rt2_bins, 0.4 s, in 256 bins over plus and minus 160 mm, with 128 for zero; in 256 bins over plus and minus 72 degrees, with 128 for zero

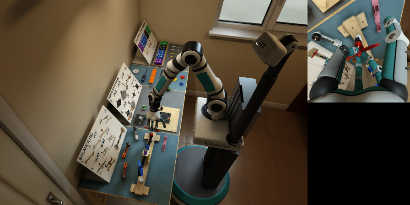R 438 73 145, 1 33 -94, -17 93 33, 9, tips 0 -12 146, 89 -29 145, 8 10 147, -8 11 146, -89 -29 145. Base. Camera 279 887 1378, 12 -64 -76, -98 -19 1

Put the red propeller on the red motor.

0 129 129 121 128 128 128 255 128 128 128 128 128 128 128 128 128 128 128 128 128 128 128 128 128 128
